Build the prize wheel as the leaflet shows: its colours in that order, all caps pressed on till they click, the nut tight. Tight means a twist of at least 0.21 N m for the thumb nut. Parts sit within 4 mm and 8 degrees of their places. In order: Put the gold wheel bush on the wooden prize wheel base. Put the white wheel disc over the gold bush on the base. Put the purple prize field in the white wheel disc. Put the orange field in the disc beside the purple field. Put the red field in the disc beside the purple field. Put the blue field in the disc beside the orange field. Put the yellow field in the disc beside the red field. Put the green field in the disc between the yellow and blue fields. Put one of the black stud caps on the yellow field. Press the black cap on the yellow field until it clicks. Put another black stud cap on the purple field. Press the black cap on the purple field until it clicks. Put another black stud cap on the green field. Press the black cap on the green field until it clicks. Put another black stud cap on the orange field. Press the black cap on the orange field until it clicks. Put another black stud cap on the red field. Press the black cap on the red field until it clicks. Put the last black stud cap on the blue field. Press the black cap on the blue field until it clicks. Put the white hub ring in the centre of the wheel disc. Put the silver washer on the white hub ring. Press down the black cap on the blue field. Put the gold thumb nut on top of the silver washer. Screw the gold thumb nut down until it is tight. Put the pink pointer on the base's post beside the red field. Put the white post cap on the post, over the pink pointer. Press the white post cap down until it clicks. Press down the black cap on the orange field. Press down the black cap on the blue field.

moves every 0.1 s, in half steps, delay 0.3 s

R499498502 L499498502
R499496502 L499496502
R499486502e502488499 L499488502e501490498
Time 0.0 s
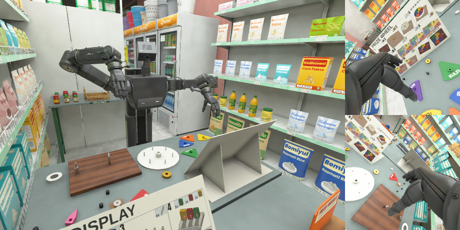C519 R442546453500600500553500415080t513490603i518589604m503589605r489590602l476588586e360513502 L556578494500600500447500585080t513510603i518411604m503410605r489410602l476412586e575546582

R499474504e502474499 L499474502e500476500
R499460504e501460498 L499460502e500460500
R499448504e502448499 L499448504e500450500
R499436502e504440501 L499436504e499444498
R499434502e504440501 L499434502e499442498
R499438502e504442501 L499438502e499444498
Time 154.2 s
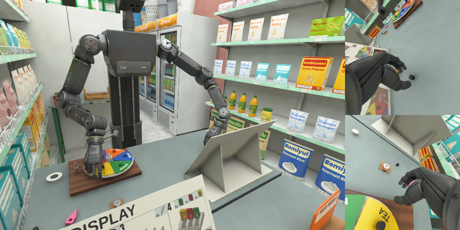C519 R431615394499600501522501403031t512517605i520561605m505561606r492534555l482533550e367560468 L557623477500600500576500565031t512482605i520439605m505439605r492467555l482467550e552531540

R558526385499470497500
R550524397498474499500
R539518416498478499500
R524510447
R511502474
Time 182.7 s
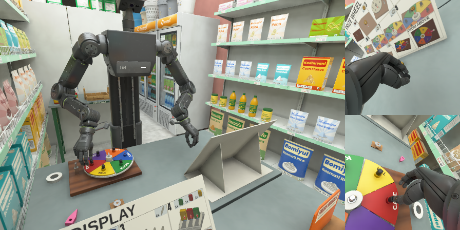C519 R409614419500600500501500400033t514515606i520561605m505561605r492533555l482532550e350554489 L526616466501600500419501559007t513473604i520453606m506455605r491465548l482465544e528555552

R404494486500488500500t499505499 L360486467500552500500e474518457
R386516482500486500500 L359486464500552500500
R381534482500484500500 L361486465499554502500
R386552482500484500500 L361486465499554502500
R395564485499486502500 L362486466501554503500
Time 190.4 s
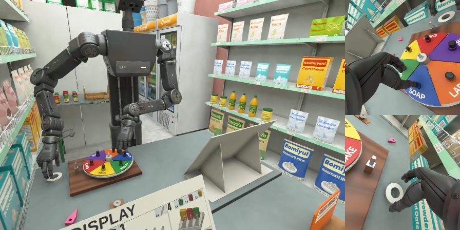C519 R373624413500600500518500402073t512496605i520583605m505582606r492533555l482532550e332535485 L443611439500600500517500599032t516483605i520439606m506439606r491466556l482467550e502562515

L627496560500468500500t499500500
L630496562500466500500
L632496563501466498500
L632496563501466498500e567470583
L632498563501466498500e567464580
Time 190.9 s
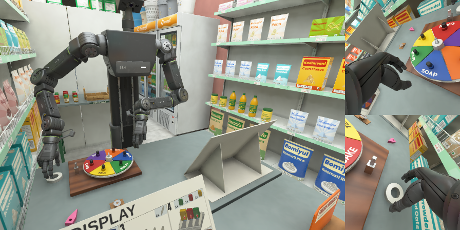C519 R373624413500600500518500402073t512496605i520583605m505582606r492533555l482532550e332536485 L462607447499600500500500600031t513483605i520439606m506439606r491466556l482467550e514562527

L630498562500466500500e563458578
L631496560500464500500e560454576
L631496560501464498500e556448574
L631496560501466498500
L630496562499466497500
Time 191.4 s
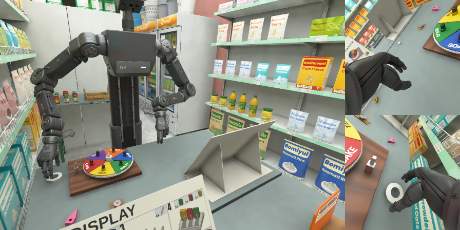C519 R373624413500600500518500402073t512496605i520583605m505582606r492533555l482532550e332535485 L488606460499600500476500597031t513483605i520439606m506439606r491466556l482467550e527556544

L630496562501466498500
L630496562500466500500
L631496560500466500500
L630496562500466500500e541428545
L627496560499466497500e536430537
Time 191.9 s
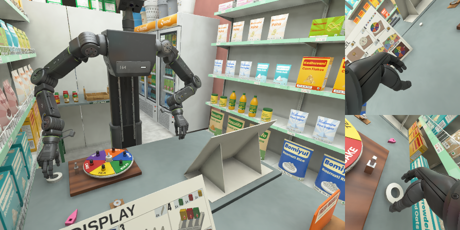C519 R373624413500600500518500402073t512496605i520583605m505582606r492533555l482532550e332535485 L515606472500600500453500588031t513483605i520439606m506439606r491466556l482467550e538544559

L613496552501470498500
L595496544501476498500
L562496529501484498500
hold
hold
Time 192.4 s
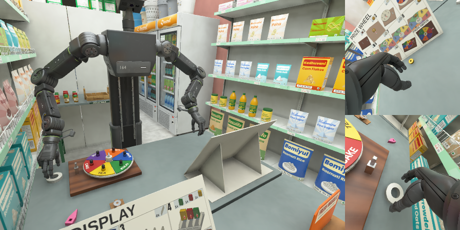C519 R373624413500600500518500402073t512496605i520583605m505582606r492533555l482532550e332535485 L541605484500600500434500575031t513483605i520439606m506439606r491466556l482467550e546530568

hold
hold
hold
hold
hold
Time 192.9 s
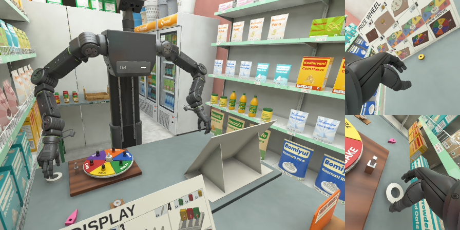C519 R373624413500600500518500402073t512496605i520583605m505582606r492533555l482532550e332535485 L548604487500600500429500570031t513483605i520439606m506439606r491466556l482467550e547526570

L497500501
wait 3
R498514499t500502500i500497500m500498500
R498530496t500504500i500495500m500496500
R498538496m500496500
R499538497t500503500i500496500m500495500
R500530500t500503500i500495500m500495500
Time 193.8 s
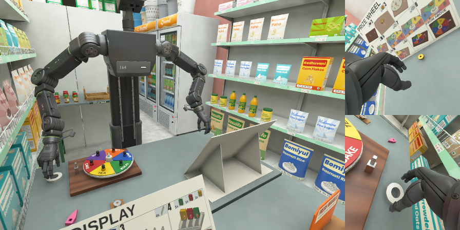C519 R373625413500600500518500402071t512497605i520581605m505581605r492533555l482532550e332536485 L548605487500600500429500570031t513483605i520439606m506439606r491466556l482467550e547527570

R499520502t500503500m500495500
R499510502t500503500i500496500m500495500
Rt500503500i500495500m500495500
Rt500503500m500495500
Rt500503500i500495500m500495500
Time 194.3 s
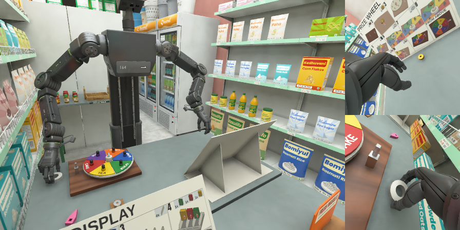C519 R373631412500600500518500402059t513502605i520574605m505574605r492533555l482532550e336540484 L548605487500600500429500570031t513483605i520439606m506439606r491466556l482467550e547527570

Rt500502500i500499500m500499500
Rt500507500i500498500m500498499r500500499l500501499
Rt500513500i500496500m500496499r500500497l501500498
Rm500495499
R500494500t501513500i500494500m500493499l501500498
R500484500r500500498l500500498
R502460501r500500498
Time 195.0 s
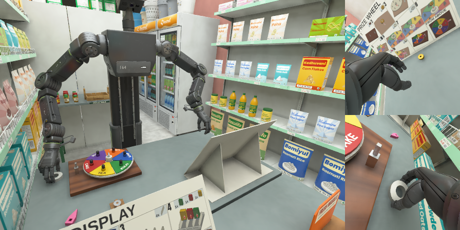C519 R373631413500600500518500402053t513504605i520570605m505570605r492534554l482533549e336541484 L548605487500600500429500570031t513483605i520439606m506439606r491466556l482467550e547527570

R507438504r500500498l500500498e470460496
R527416513e467454501
R551402523i499494499r500500498l500501498e473460507 L499500502
R578406534e486480515
R596418542e503506518
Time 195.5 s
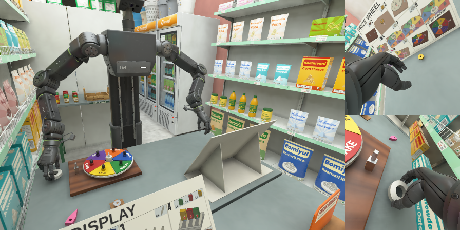C519 R373626413500600500518500402052t513505605i520570606m505570605r492533551l482533546e334537484 L548605487500600500429500570031t513483605i520439606m506439606r491466556l482467550e547527570

R612442547r500501498l500501499e524534519
R620462552e542556520
R627478553e560572521
R628486554e570578522
R631490553r499501499l500501499e582580522
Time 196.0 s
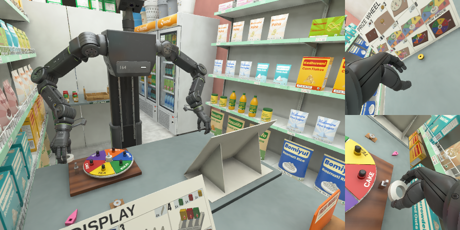C519 R388610419500600500517500402052t513505605i520570605m505570605r492534549l482534544e332535487 L548605487500600500429500570031t513483605i520439606m506439606r491466556l482467550e547527570

R628492554e588576524
R615492549e585564522
R595492539e573550517
R561494526e548532509
Re525516505
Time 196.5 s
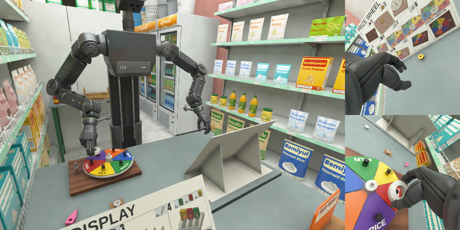C519 R411607429500600500517500402052t513505605i520570605m505570605r492535547l482535543e346550492 L548605487500600500429500570031t513483605i520439606m506439606r491466556l482467550e547527570

hold
hold
hold
hold
hold
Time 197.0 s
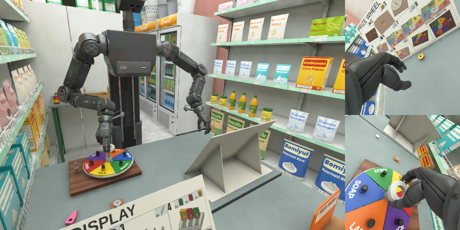C519 R426606435500600500518500402052t513505605i520570605m505570605r491535547l482535543e355557494 L548605487500600500429500570031t513483605i520439606m506439606r491466556l482467550e547527570

hold
R496500500
hold
Rt499512499m501494499r500501500
hold
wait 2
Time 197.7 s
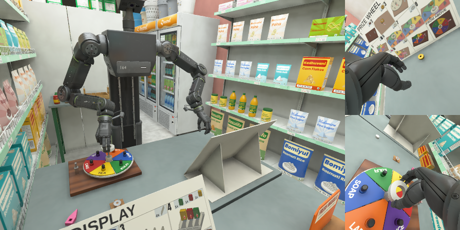C519 R426606435500600500518500402052t513505605i520570605m505570605r491535547l482535543e355557494 L548605487500600500429500570031t513483605i520439606m506439606r491466556l482467550e547527570

hold
hold
R498516499t502513500
R499532497
R501544498
R501544498
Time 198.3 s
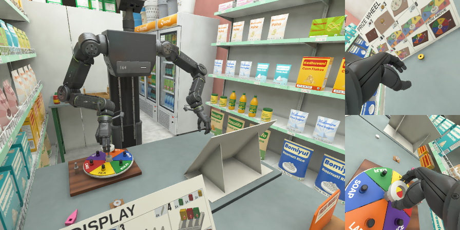C519 R426606435500600500518500402052t512505604i520569605m506570605r491536547l482535543e355557494 L548605487500600500429500570031t513483605i520439606m506439606r491466556l482467550e547527570

R500536500
R498524499
R497514498
R497508498
R499504497
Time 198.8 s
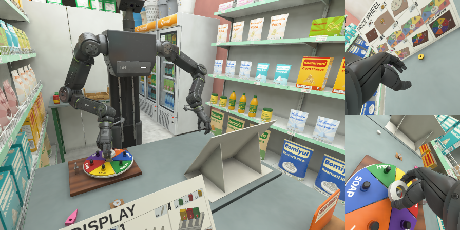C519 R427614434500600500518500402052t513505605i520570605m506570605r491536547l482535543e357558495 L548605487500600500429500570031t513483605i520439606m506439606r491466556l482467550e547527570

R500502500
R502502501
R502500504
R501500505
R499500506
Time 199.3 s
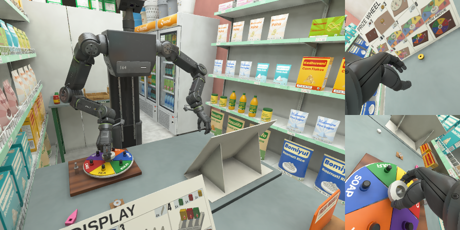C519 R427615434500600500518500402052t513505605i520570605m506570605r491536547l482535543e358558495 L548605487500600500429500570031t513483605i520439606m506439606r491466556l482467550e547527570

R497500505
R495500504
R495500501
R494500499
R497500498
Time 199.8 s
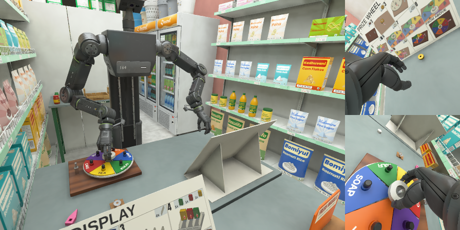C519 R427616434500600500518500402052t513505605i520570605m506570605r491536547l482535543e358558495 L548605487500600500429500570031t513483605i520439606m506439606r491466556l482467550e547527570

hold
R501502498
R500504500
R499504502
hold
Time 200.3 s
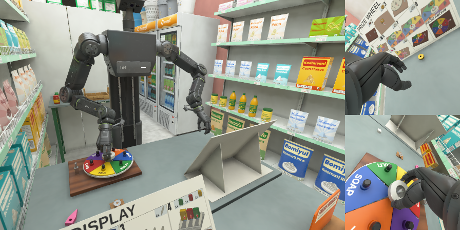C519 R426616434500600500518500402052t513505605i520570605m506570605r491536547l482535543e357558495 L548605487500600500429500570031t513483605i520439606m506439606r491466556l482467550e547527570

hold
hold
R500510500
R500520500
R500524500
R497520501
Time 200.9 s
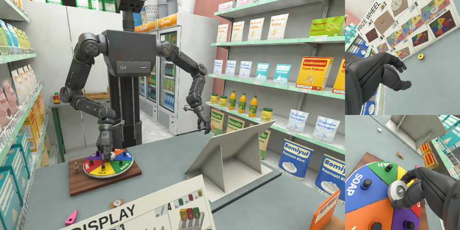C519 R426616434500600500518500402052t513505605i520570605m506570605r491536547l482535543e358558495 L548605487500600500429500570031t513483605i520439606m506439606r491466556l482467550e547527570

R497512501
hold
hold
hold
Rt500506500i499497500m500497500
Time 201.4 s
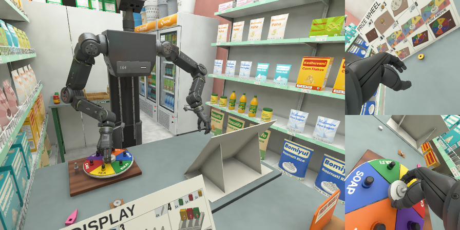C519 R427620434500600500518500402052t513505605i520570605m506570605r491536547l482535543e359559495 L548605487500600500429500570031t513483605i520439606m506439606r491466556l482467550e547527570

R497498501t499500500i500499500m500499500
R497494501t500499500i500501500m500501500e497498494
R497488501t500499500i500502500m500502500e494496494
R500474500t500499500i500503500m500503500e492496493
R500464500t500498500i500503500m500503500
R499458502t500493500i500509500m500509500r500500502l500498502
R497458501t500495500r500499503l500499502
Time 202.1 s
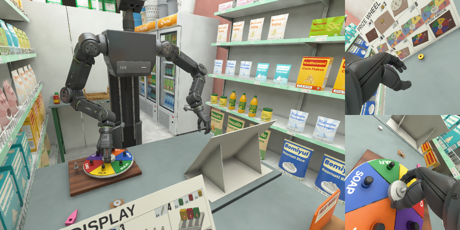C519 R426620434500600500518500402055t513503605i520571605m506571605r491536547l482535543e358558495 L548605487500600500429500570031t513483605i520439606m506439606r491466556l482467550e547527570

R497470501t500498500r500498506l500498505
Rl500499503
Rr500500503l501498503
Rr500500502l501499502
Rr500500502l501500501
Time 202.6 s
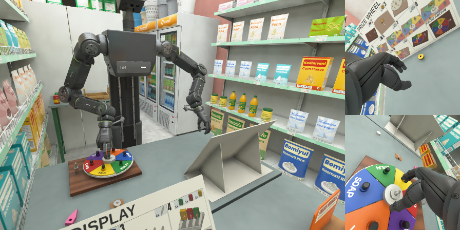C519 R426612434500600500518500402070t513498605i520581605m506581605r492534551l482533546e357557494 L548605487500600500429500570031t513483605i520439606m506439606r491466556l482467550e547527570

Rl500500501
Rt500499500m500499500l500500501
Rt500497500i498503500m499488498
Rt500495500i495506500m498467485
Rt500493499i494507499m499461469
Rt500494499i495505499m501470461
Ri497502499r500500501l500501501
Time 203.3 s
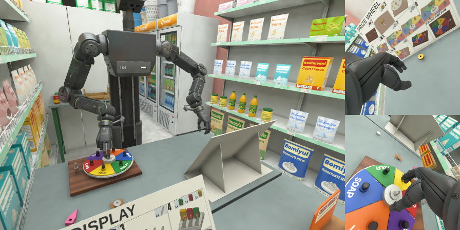C519 R426612434500600500518500402069t513496605i519583605m505574604r492534555l482532549e356557494 L548605487500600500429500570031t513483605i520439606m506439606r491466556l482467550e547527570

hold
Rm500499496
hold
R502490492500498500500t500508500i500495501
R510474476500492500500t500512497i500490499
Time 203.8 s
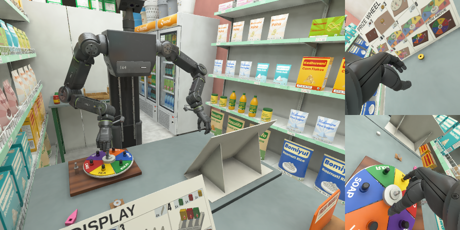C519 R427612434500600500518500402060t513490603i513589604m505537563r492534556l482533550e356557494 L548605487500600500429500570031t513483605i520439606m506439606r491466556l482467550e547527570

R523468449500486500500t500515490i500486493
R537474417500484500500t500513487i500486486
R547488395500482500500t500511490i500490489
R552500382500482500500t500510495i500491494
R553512381500480500500t500501499i500499500m500500499r500500499l500500499e552508394
R553520381498480499500t500505498i501494498m500500498r500500498l501500498e555502398
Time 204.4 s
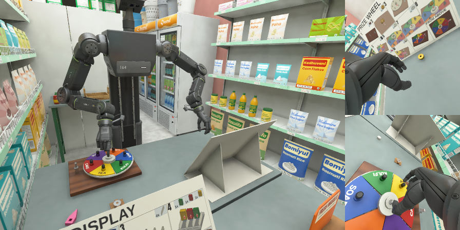C519 R429608429500600500522500402039t513504598i513575601m505536563r492534556l482533550e358559487 L548605487500600500429500570031t513483605i520439606m506439606r491466556l482467550e547527570

R551530384499480497500t500501499i500499499m500501500r500500499l501500500
R550538386499482497500t500503499i500496498m501500500
R548548389499482497500t500499500i500499500m500500501r500500501l500500501
R549554392498482499500
R543558402498482499500t500502500i500497500m500500499r500500499l500500499
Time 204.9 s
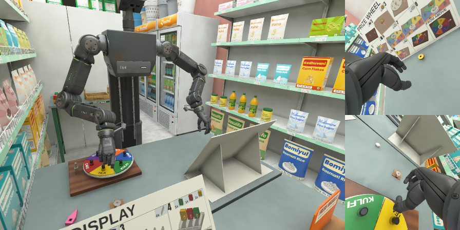C519 R441611403499600500536501407022t513515590i514564591m505537561r492534554l482533549e369561467 L548605487500600500429500570031t513483605i520439606m506439606r491466556l482467550e547527570

R536556419498486499500t500499500i500500501m500500501r500500501l500499500
R524544442498490499500t500502500i500497500m500500499r500500499l500500499
R514526469t501500500i500501500m500500501r500500501l500500501
Rt500501500i500501500
hold
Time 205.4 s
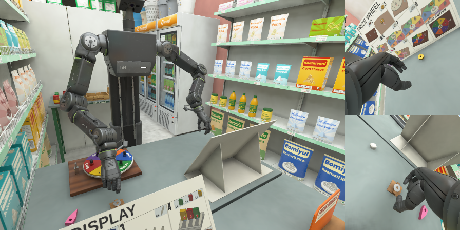C519 R450622382500600501548501412021t513516590i514561591m505537562r492534555l482533550e385558451 L548605487500600500429500570031t513483605i520439606m506439606r491466556l482467550e547527570

hold
hold
hold
hold
R496518500495500497500
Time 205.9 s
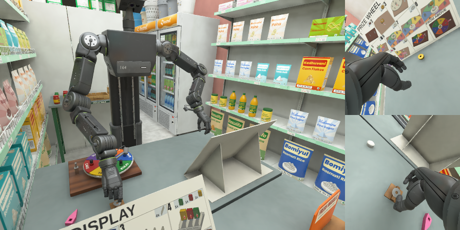C519 R452625378500600500550500413020t513516590i514562591m505537563r492534556l482533550e390557448 L548605487500600500429500570031t513483605i520439606m506439606r491466556l482467550e547526570

R495536497491500495500
R495546497491500495500
R496540500
R497526501
hold
hold
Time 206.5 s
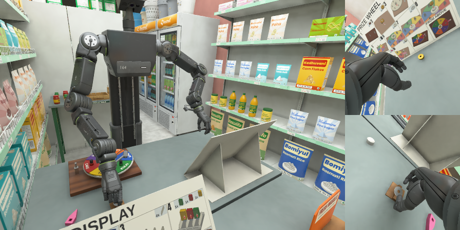C519 R452630377502600497550496413020t513516590i514562591m505537563r492534556l482533550e391558448 L548605487500600500429500570031t513483605i520439606m506439606r491466556l482467550e547527570

Rt500500501
Rt500499501
hold
Rt501504501i501495500
hold
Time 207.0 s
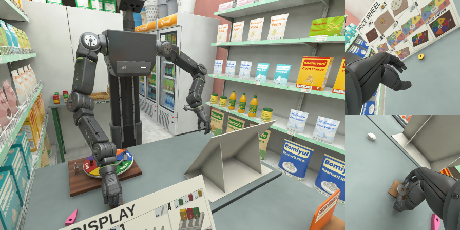C519 R452633377502600496550495413020t513516590i514562591m505537563r492534556l482533550e393558449 L548605487500600500429500570031t513483605i520439606m506439606r491466556l482467550e547527570

hold
Ri500495500
Ri500495500
Rt500504500i500495500
R498500499
R497494501t500502500i500498499m500500499r500500499l500500499
